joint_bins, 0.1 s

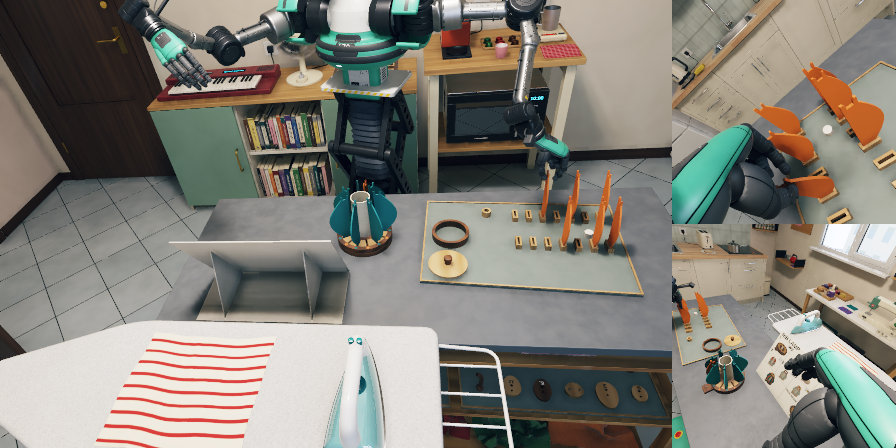R joints 81 26 -21 54 82 -113 -18, 533 -213 1339, -34 26 -90, 59 81 1, 96, tips 15 -12 123, 21 106 124, 4 106 125, -13 107 122, -28 104 102. L joints 79 108 -114 102 46 -68 119, 194 670 949, 0 0 -100, 27 -96 0, 5, tips 15 -33 125, 16 -61 125, 7 -44 74, -10 -40 66, -22 -39 59. Torso joints 406. Base. Camera 1414 710 1764, -65 -42 -63, -45 88 -13

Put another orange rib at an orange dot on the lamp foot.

128 128 128 128 128 128 128 255 128 128 128 128 128 128 128 128 128 128 128 128 128 128 128 128 128 128 128 128 128 128 0 128 126 128 129 130 129 128 128 128 128 128 128 128 128 128 128 128 128 128
